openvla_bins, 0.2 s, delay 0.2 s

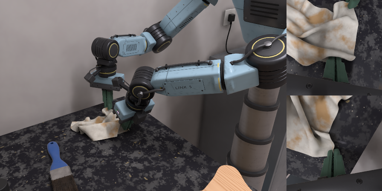R -126 36 964, -1 91 42, -95 -15 29, 2. L -54 95 858, -27 61 75, 81 -27 52, 2. Camera 1379, 0 -89 -46

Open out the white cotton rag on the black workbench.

127 106 104 123 133 133 0 129 107 102 129 123 126 0
